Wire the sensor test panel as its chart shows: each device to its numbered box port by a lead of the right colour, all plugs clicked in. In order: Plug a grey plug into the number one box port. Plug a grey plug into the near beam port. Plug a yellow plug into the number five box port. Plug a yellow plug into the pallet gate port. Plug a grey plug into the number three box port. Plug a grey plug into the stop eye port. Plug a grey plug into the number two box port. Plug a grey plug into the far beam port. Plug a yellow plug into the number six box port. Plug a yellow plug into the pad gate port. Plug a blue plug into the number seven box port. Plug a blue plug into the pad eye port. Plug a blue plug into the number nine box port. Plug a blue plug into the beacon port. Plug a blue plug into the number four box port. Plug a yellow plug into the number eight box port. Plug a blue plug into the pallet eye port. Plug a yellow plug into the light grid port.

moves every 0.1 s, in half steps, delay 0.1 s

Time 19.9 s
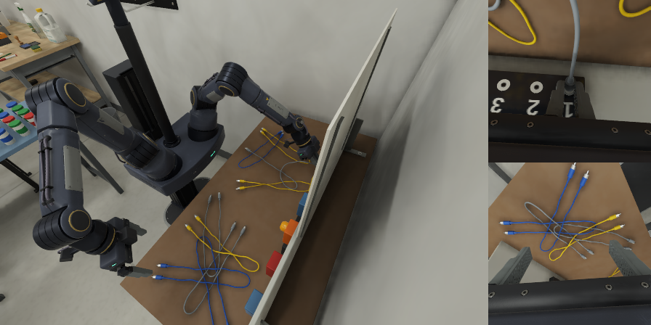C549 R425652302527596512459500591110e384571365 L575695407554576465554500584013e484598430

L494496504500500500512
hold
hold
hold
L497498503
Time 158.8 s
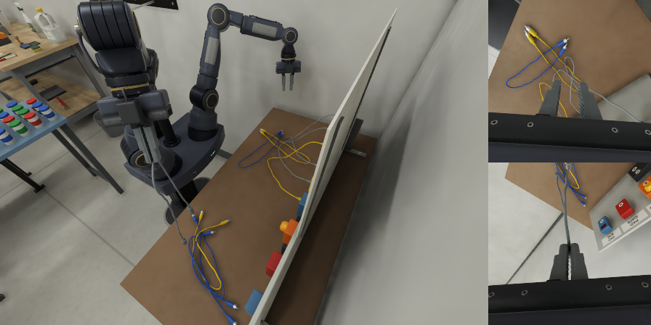C549 R451582323506591460599500516003e421570407 L546653497501595470600500504025e469577520

hold
hold
hold
hold
hold
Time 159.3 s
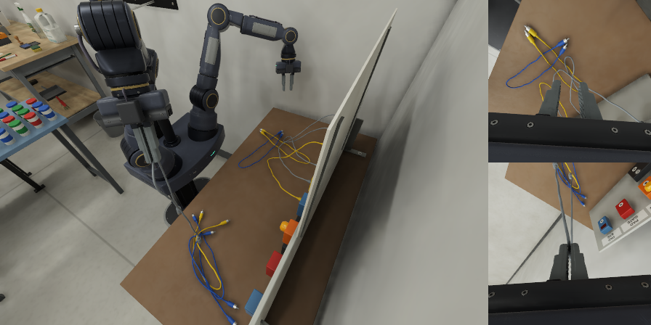C549 R451582323506591460599500516003e421570407 L546653497501595470600500504025e469577520

hold
hold
hold
hold
hold
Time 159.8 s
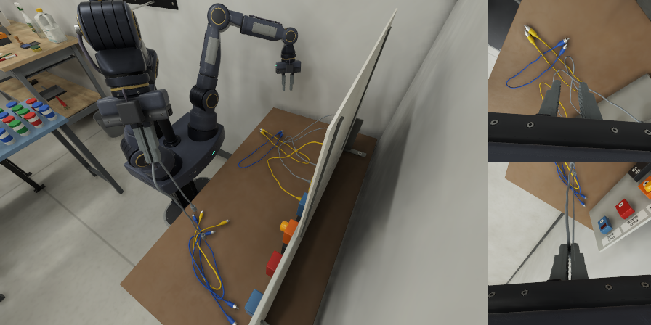C549 R451582323506591460599500516003e421570407 L546653497501595470600500504025e469577520

hold
hold
hold
hold
hold
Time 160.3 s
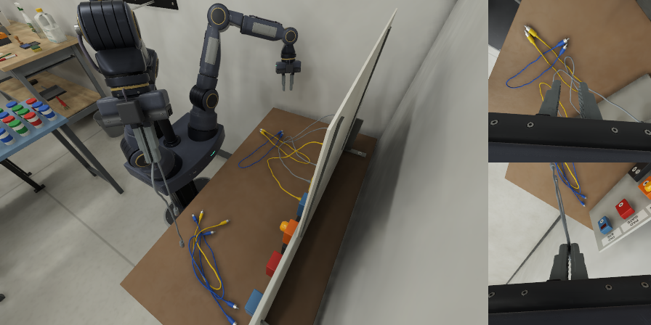C549 R451582323506591460599500516003e421570407 L546653497501595470600500504025e469577520

hold
hold
hold
hold
hold
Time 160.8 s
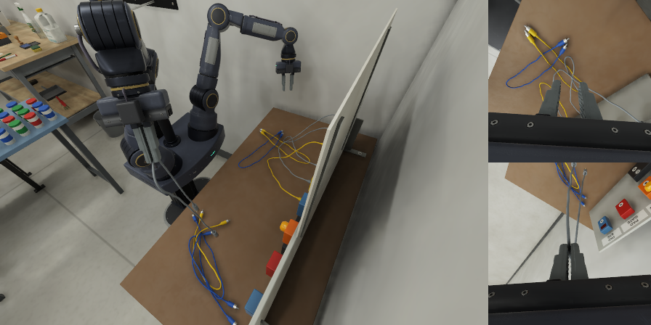C549 R451582323506591460599500516003e421570407 L546653497501595470600500504025e469577520

hold
hold
hold
hold
hold
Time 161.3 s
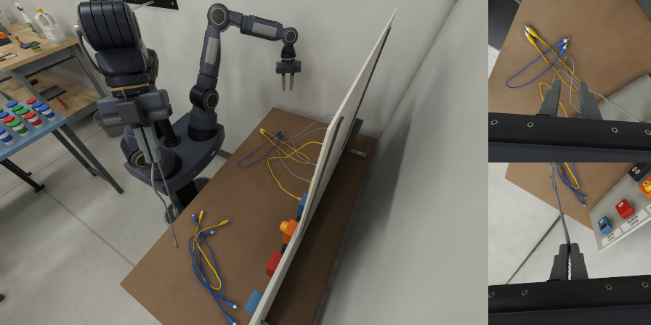C549 R451582323506591460599500516003e421570407 L546653497501595470600500504025e469577520

hold
hold
hold
hold
hold
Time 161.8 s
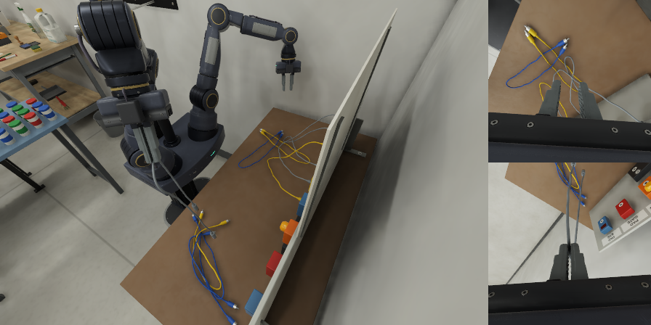C549 R451582323506591460599500516003e421570407 L546653497501595470600500504025e469577520

hold
hold
hold
hold
hold
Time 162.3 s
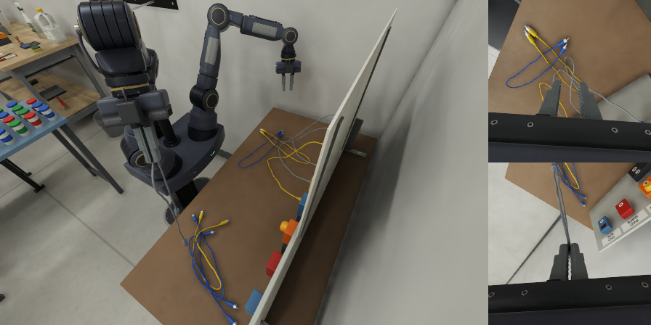C549 R451582323506591460599500516003e421570407 L546653497501595470600500504025e469577520

hold
hold
hold
hold
hold
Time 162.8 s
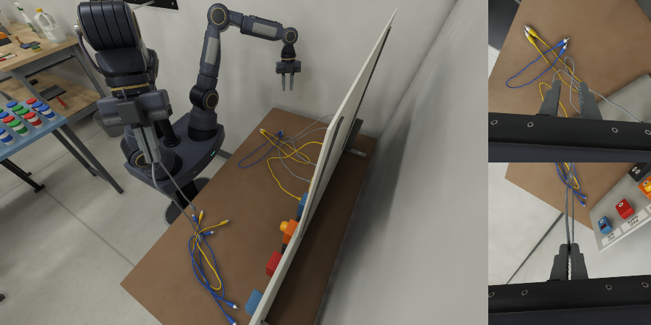C549 R451582323506591460599500516003e421570407 L546653497501595470600500504025e469577520

hold
hold
hold
hold
hold
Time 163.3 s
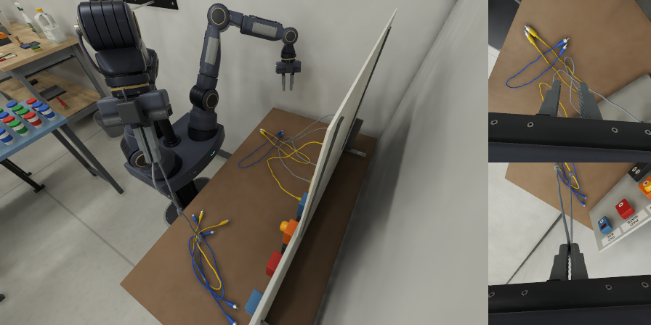C549 R451582323506591460599500516003e421570407 L546653497501595470600500504025e469577520

hold
hold
hold
hold
hold
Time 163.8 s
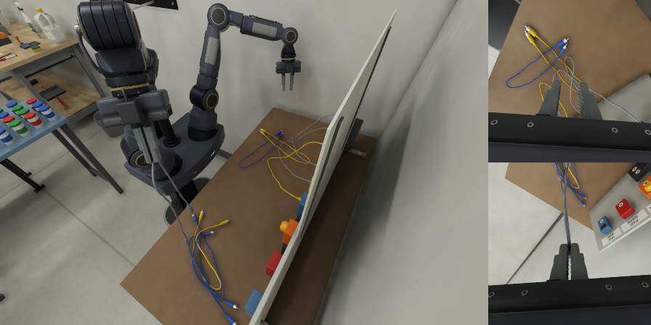C549 R451582323506591460599500516003e421570407 L546653497501595470600500504025e469577520

hold
hold
hold
hold
hold
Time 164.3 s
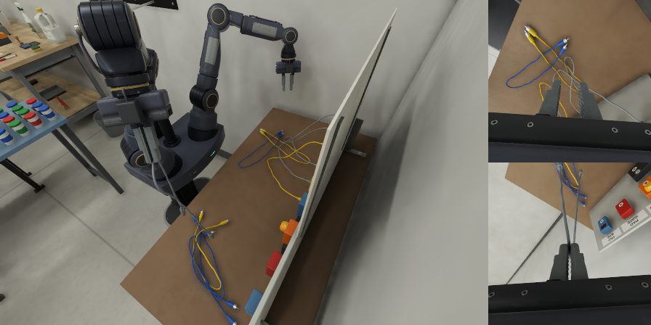C549 R451582323506591460599500516003e421570407 L546653497501595470600500504025e469577520

hold
hold
hold
hold
hold
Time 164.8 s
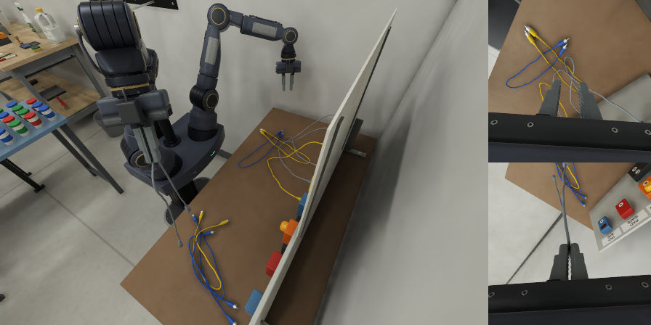C549 R451582323506591460599500516003e421570407 L546653497501595470600500504025e469577520

hold
hold
hold
hold
hold
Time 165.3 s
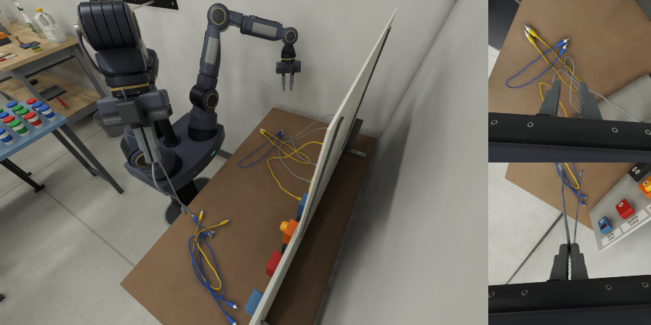C549 R451582323506591460599500516003e421570407 L546653497501595470600500504025e469577520

hold
hold
hold
hold
hold
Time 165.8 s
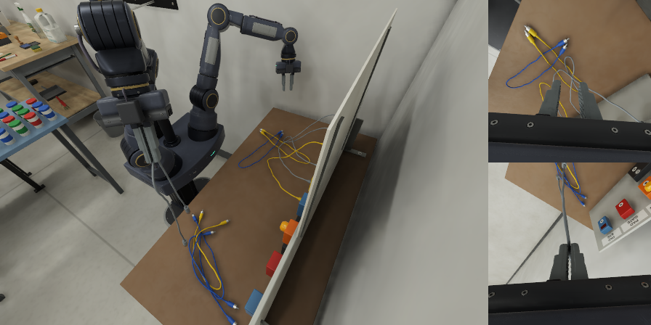C549 R451582323506591460599500516003e421570407 L546653497501595470600500504025e469577520

hold
hold
hold
hold
hold
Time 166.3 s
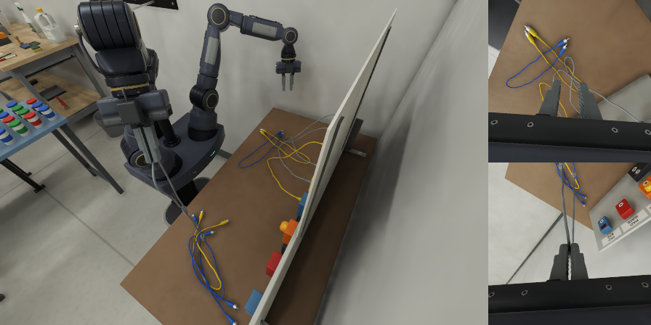C549 R451582323506591460599500516003e421570407 L546653497501595470600500504025e469577520

hold
hold
hold
hold
hold
